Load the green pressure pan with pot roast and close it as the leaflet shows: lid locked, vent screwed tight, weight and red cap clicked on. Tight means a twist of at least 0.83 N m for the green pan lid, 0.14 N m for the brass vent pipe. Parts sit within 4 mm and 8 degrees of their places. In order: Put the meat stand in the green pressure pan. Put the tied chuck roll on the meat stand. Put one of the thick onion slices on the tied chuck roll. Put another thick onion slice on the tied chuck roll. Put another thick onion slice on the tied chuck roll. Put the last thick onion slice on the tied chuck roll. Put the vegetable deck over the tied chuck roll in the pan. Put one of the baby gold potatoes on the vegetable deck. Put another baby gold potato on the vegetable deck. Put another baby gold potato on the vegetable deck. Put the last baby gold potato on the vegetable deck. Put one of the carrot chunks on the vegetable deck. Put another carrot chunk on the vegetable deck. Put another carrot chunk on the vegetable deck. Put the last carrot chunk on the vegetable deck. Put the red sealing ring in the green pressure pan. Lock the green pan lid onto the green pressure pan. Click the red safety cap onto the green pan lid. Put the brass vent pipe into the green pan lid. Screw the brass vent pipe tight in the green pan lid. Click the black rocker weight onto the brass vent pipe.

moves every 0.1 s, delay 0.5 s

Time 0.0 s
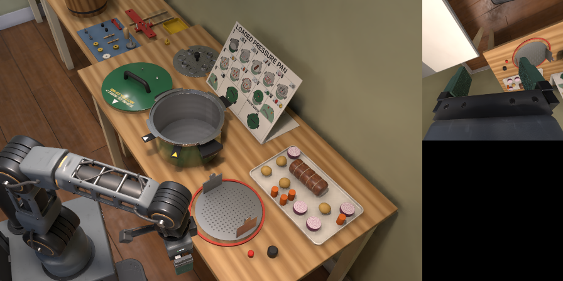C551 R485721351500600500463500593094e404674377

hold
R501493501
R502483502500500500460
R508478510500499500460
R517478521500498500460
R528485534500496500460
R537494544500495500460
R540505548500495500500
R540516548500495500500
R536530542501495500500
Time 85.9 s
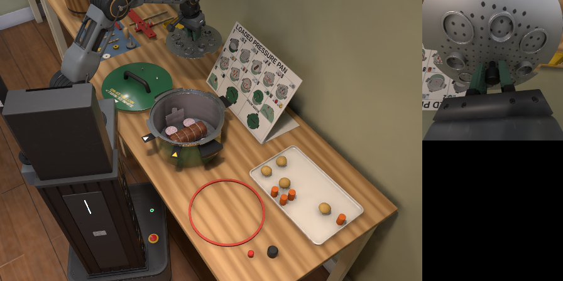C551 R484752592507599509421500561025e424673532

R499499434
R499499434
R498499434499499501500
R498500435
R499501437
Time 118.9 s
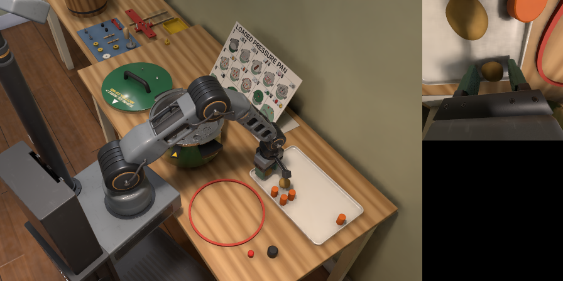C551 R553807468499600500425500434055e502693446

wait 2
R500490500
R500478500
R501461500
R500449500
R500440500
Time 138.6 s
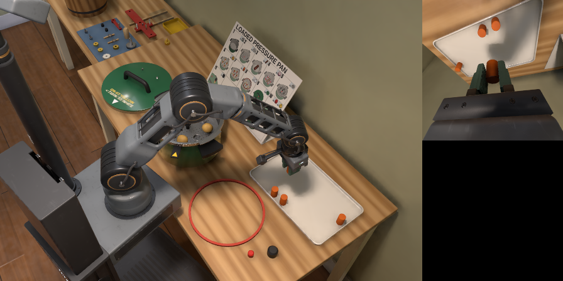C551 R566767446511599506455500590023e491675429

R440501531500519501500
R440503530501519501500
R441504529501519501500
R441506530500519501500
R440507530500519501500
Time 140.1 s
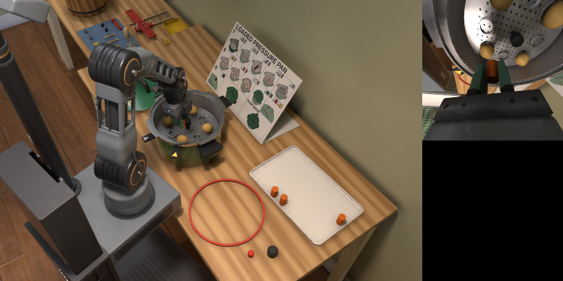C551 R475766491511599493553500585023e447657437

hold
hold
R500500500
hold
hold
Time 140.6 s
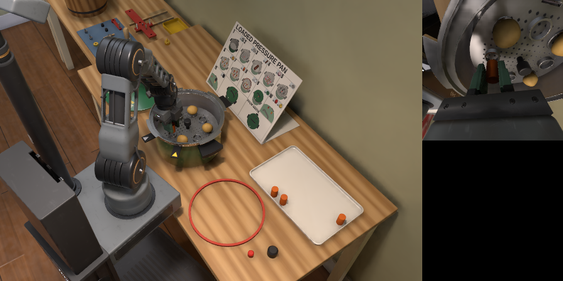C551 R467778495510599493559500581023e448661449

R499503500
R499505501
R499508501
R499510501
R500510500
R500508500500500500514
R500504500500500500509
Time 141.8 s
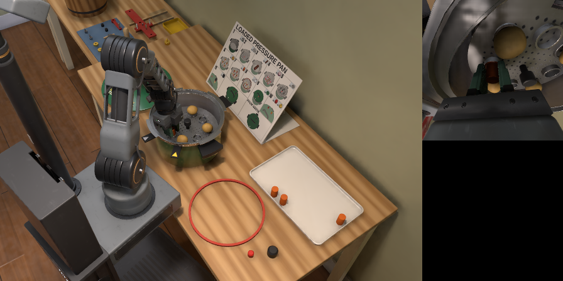C551 R467784495510599493559500581023e450664454

hold
R501489500
R502476499500500500508
R508462495500501500500
R517455490500503500500
R532461482500506500500
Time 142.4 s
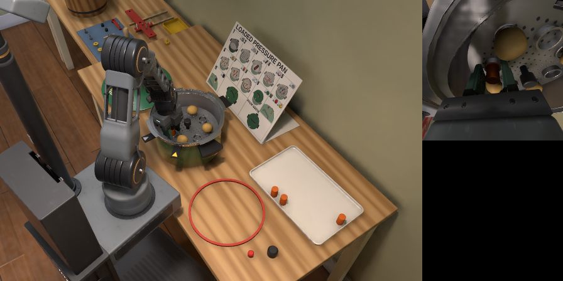C551 R467784495510599493559500581032e450664454

R545474475500508500500
R554488471499509500500
R556497469499510499500
R557503469500510499500
R557506468500510499500
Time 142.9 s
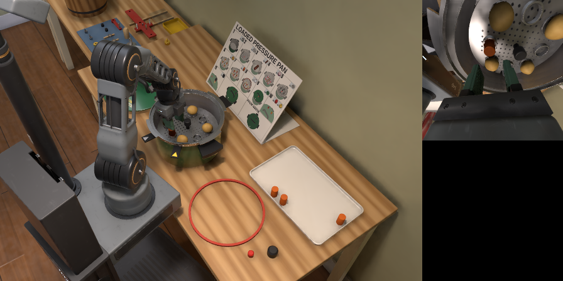C551 R472768492509599493561500579040e447659442

R557510468499510500500
R556514469499510500500
R556518469499510499500
R555521469499510499500
R555523469500509499500
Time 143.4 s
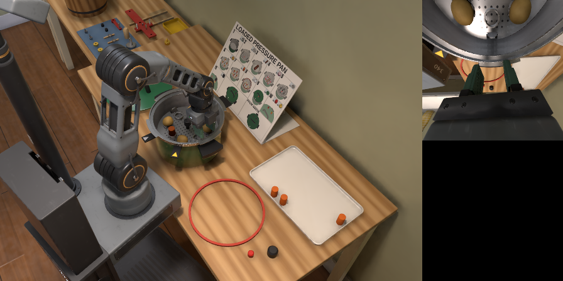C551 R501764476508599492574500567040e452657434

R554524470500509499500
R554524470499510499500
R552525471499509499500
R544527475500508499500
R532529482500506499500
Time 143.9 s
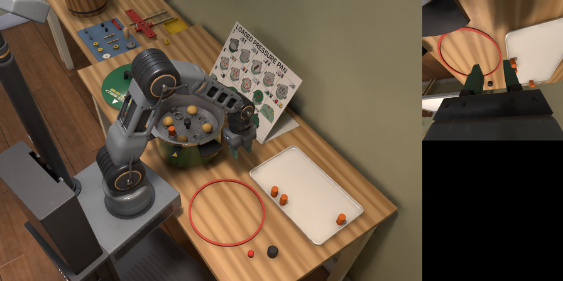C551 R530772460506599490585501552040e470663437

R517529491
R506527497
R501520500
R500512500
hold
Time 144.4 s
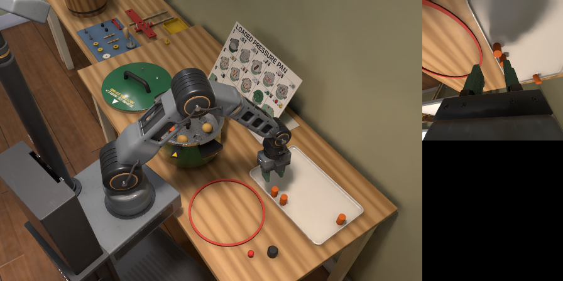C551 R556785446504599489592500538040e492677435

R500502500
hold
hold
hold
R499510500
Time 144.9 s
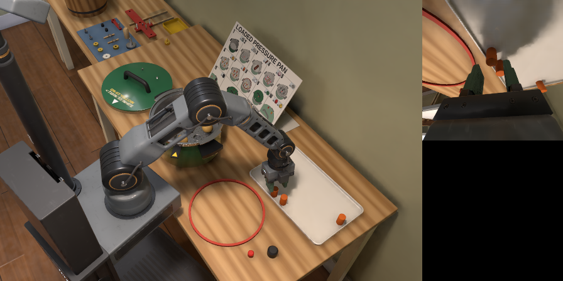C551 R559795445505599489593500537040e500685436

R499519500
R499522500
R500518500500500500478
R500511501
R500504501
hold
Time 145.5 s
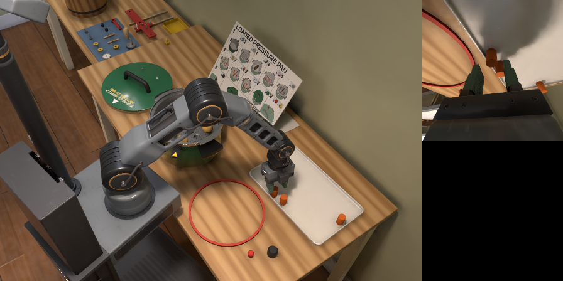C551 R559797445505599489593500537040e500686436

hold
hold
R500490500
R500478500500500500493
R500462500500500500504
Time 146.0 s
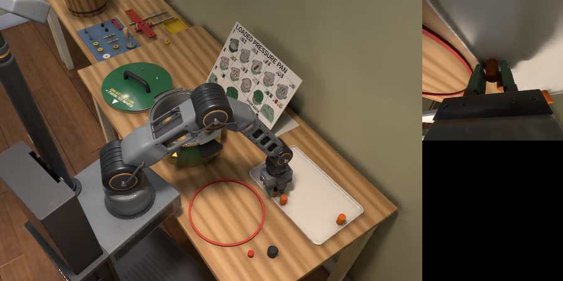C551 R559805445505599489593500537026e504691437

R499449501
R496442503
R493441507
R486444515
R477450524
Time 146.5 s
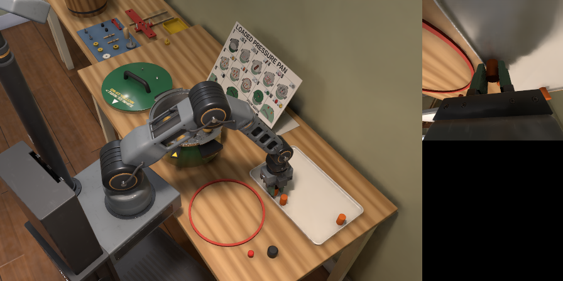C551 R559800445505599489593500537023e502688436

R469460533
R463472540
R460484544500499501500
R458493545
R457500546
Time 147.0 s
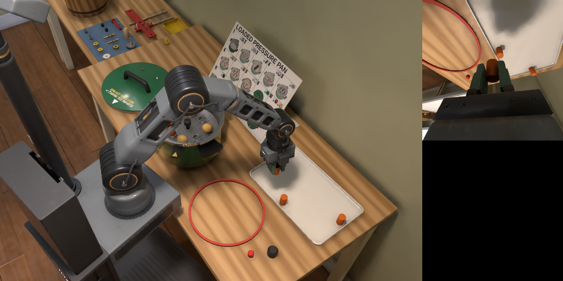C551 R555771448505599489593499537023e487672434

R457504547501499501500
R458505547
R458507547500499500500
R458510546
R458512546
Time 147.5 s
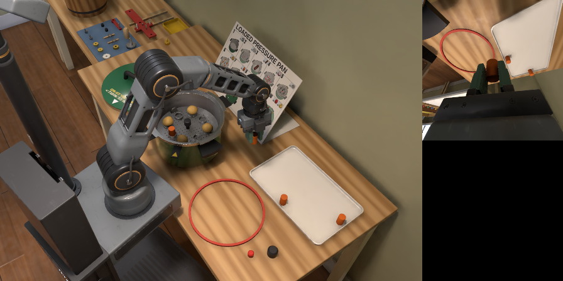C551 R536757469505599488592500538023e471664438

R459514545
R461517541501499501500
R470523532
R480527522
R490528511
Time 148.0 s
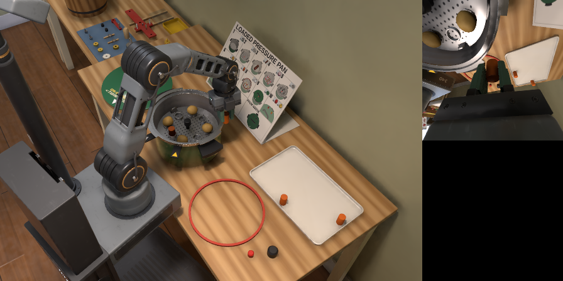C551 R513760494506599488592500540023e464664447

R497524503
R500517500
R500510500
R500505500
hold
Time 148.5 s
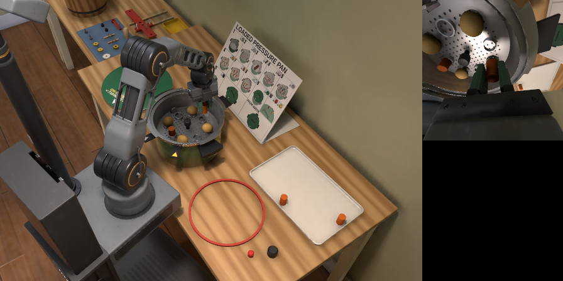C551 R496771512505599489591500540023e461669459

hold
hold
R500500500
hold
hold
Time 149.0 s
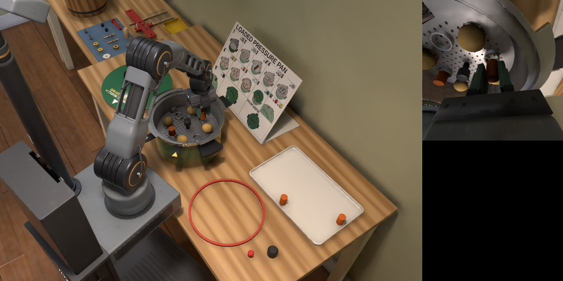C551 R495779513505599489591500540023e463672463

R499502501
R498505502
R499508501
R500510500
R500509500
R500507500500500500514
R500503500500500499509
hold
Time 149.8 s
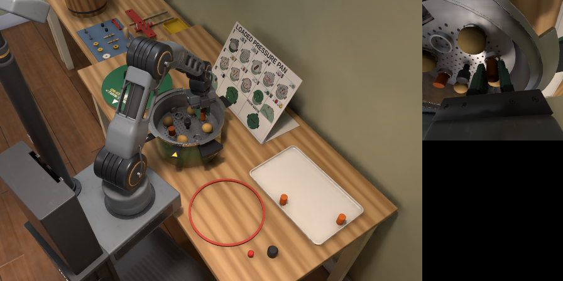C551 R494780514505599489591500540023e463673464

hold
hold
hold
hold
hold
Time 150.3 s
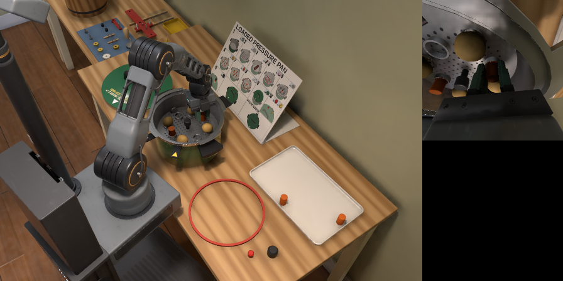C551 R494784514505599489591500540023e464674466

R501489500
R502477499500500500508
R507462494500502500500
R514454486500505500500
R525461473500509501500
R535476462500513501500
R542489455499515500500
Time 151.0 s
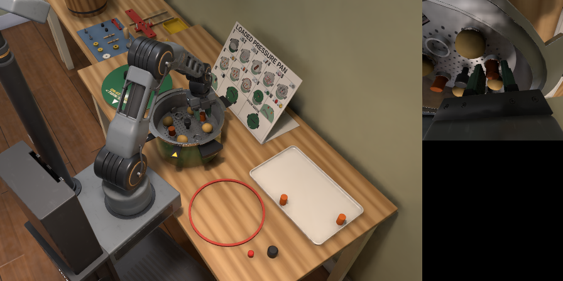C551 R495781514506599489591499540032e463674465

R543498453499516500500
R543503452499516500500
R543507452500516500500
R543511452500516499500
R542515453499516499500
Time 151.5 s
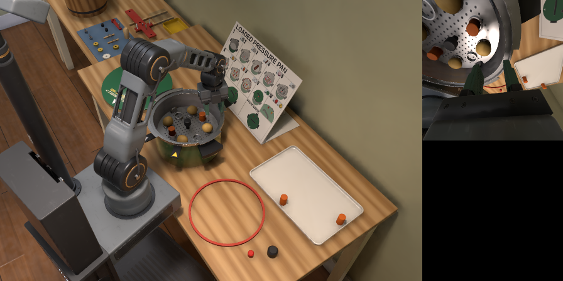C551 R507763500503599489597500526040e463665452

R542519454499516500500
R542522455500515500500
R542523455500515499500
R541523455499515499500
R542524455499515500500
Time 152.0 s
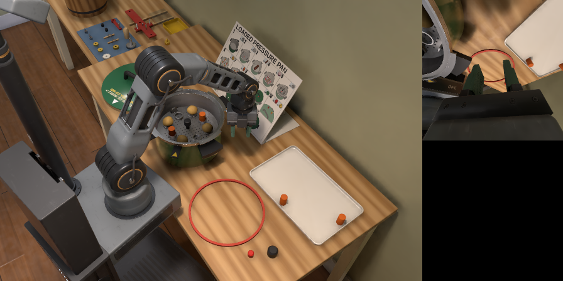C551 R530766475500599488600500496040e472666443

R541525457500515500500
R535527464500513499500
R525529474499509499500
R514530486499505499500
R505528495
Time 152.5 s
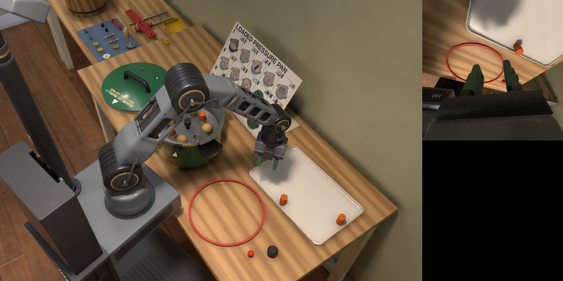C551 R552777451496599488595500468040e488674437

R501520499
R500512500
hold
R500502500
hold
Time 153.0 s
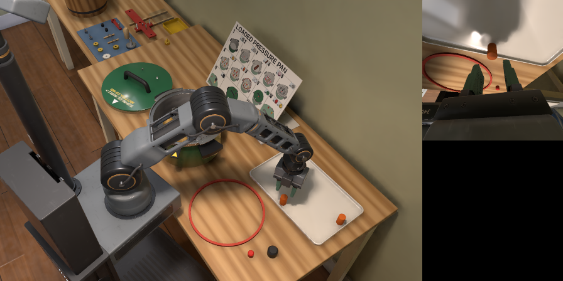C551 R566791437494599489588500452040e503688431

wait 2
R499510500
R499520500
R499522500
R500518500500500500478
R500511500
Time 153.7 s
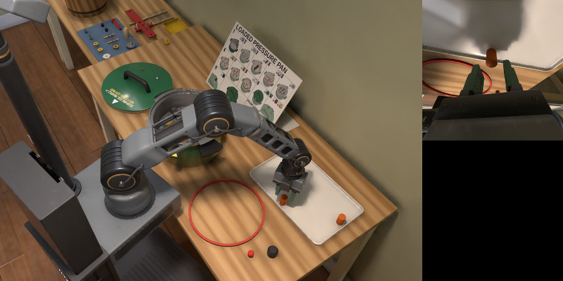C551 R566796437495599489588500452040e505691431

R500505500
hold
hold
hold
R499490500
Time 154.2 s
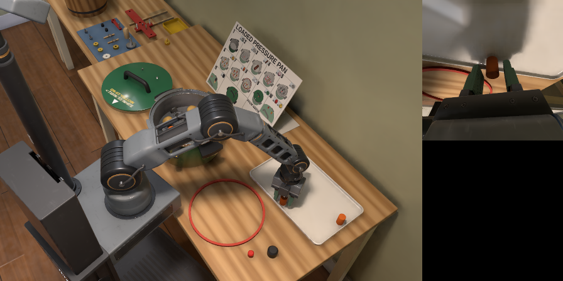C551 R566804437494599489588500452040e508696432

R499478500500500500493
R499462500500499500504
R499450502
R494444506500498501500
R488442510500496501500
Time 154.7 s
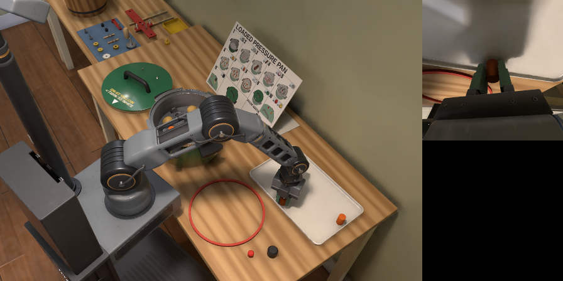C551 R566805437494599489588500452023e508697432

R479447518500493500500
R471454527500490500500
R463466534500488501500
R457478537500486501500
R454489539500485501500
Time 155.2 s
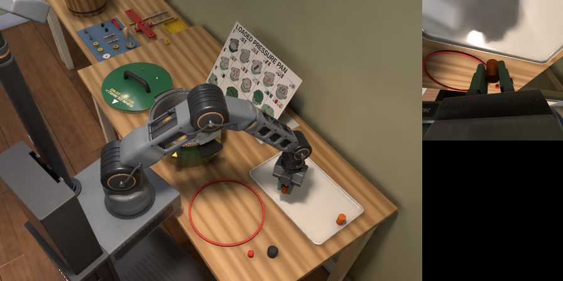C551 R564784438495599489589500454023e500684431

R452496541500485501500
R452500541500484501500
R453501541501484500500
R453500542501484500500
R453500543500484501500
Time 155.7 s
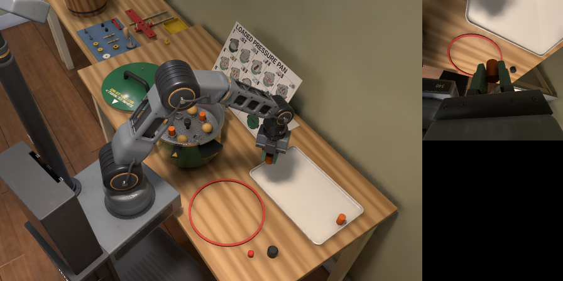C551 R548763452497599488596499472023e481668434

R452501543500484501500
R453502542501485501500
R452502541501485501500
R452504541500484501500
R452507541500484500500
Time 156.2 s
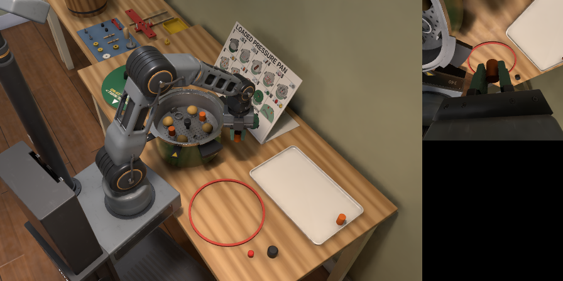C551 R523761474501599488600499501023e466662439

R454509541501484500500
R455512540501485501500
R458514537500486501500
R466519530500489501500
R476522521501492501500
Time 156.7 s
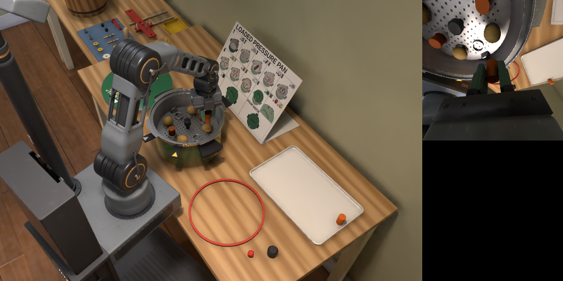C551 R497762496504599488596500529023e457661446

R488524511
R496523504
R499517501500499500500
R500510500
R500505500
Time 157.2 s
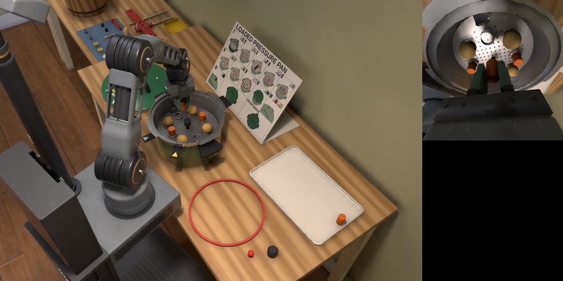C551 R475769515507599489585500553023e452666458

hold
hold
hold
hold
R501503500
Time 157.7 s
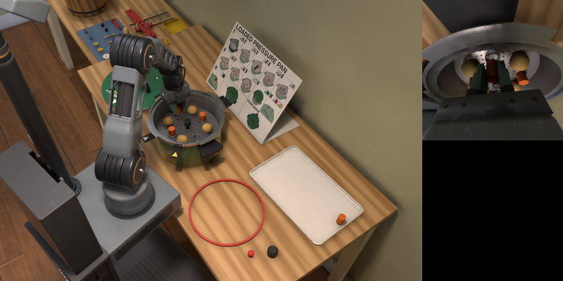C551 R471778518507599490583500556023e452670464

R501506500500501500500
R501509501
R500510500
R500509500
R500506500500500500515
R500503500500500500509
hold
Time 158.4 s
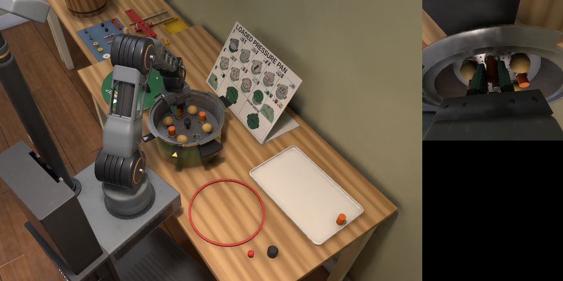C551 R472780518507599490583500556023e452671465

hold
hold
R500500500
hold
hold
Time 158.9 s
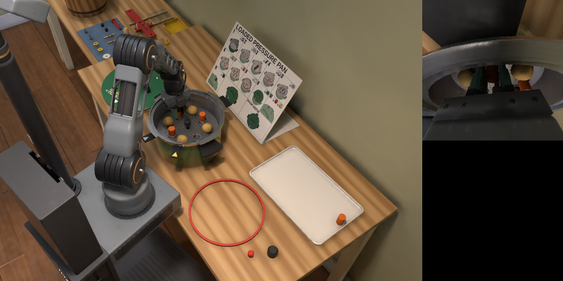C551 R472784518507599490583500555028e453672467

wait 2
R500490500
R501478499
R507463494500499499500
R515454489499498499508
R528461480498497499500
R540474471497496499500
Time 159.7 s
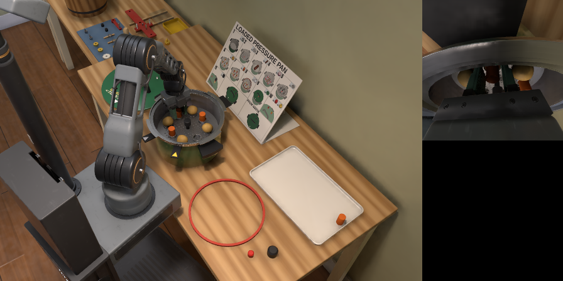C551 R472784518507599490583500556032e453672467

R548489465497495498500
R552496463497495498500
R554500461496495497500
R554500462496495497500
R554500462497495497500
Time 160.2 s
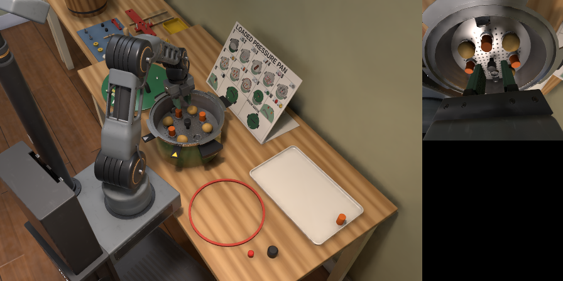C551 R478766513508599489582499558035e452665455

R554500462497495497500
R554500461497494497500
R554502461497494497500
R554505461497495497500
R553507462497495496500
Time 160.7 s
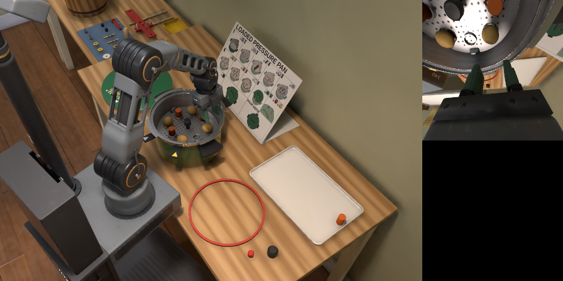C551 R505763494513598485576500565040e459662447

R552510462497495496500
R551513463497495497500
R552514462497495497500
R552515462497494496500
R552514462497494496500
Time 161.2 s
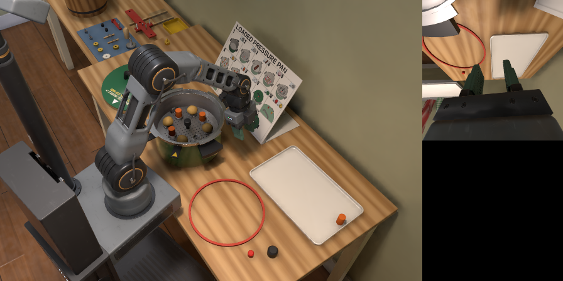C551 R534763474519597482569500572040e470665442

R553514462497495496500
R554514463498495496500
R553514462498495497500
R552514463498495497500
R553514463498495496500
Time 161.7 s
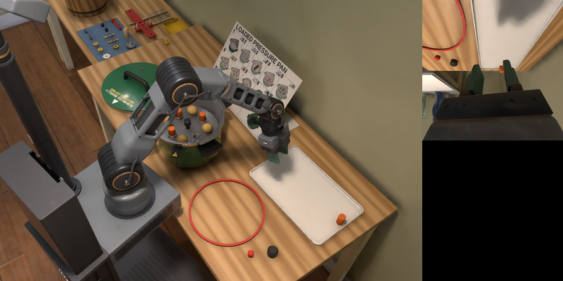C551 R562769454526594479562500578040e485672438

R552515464498495496500
R549516466498495496500
R539520472498495497500
R528524481499497497500
R515526490
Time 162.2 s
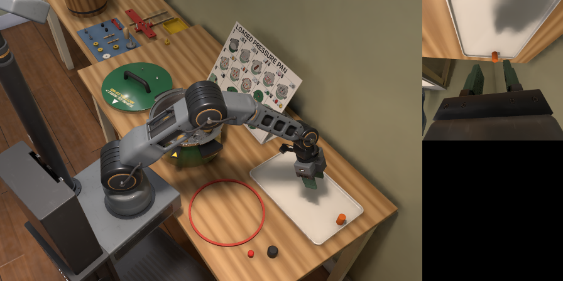C551 R590776434533592478555500584040e502687432

R505525497
R500518500
R499512500
R500506500
hold
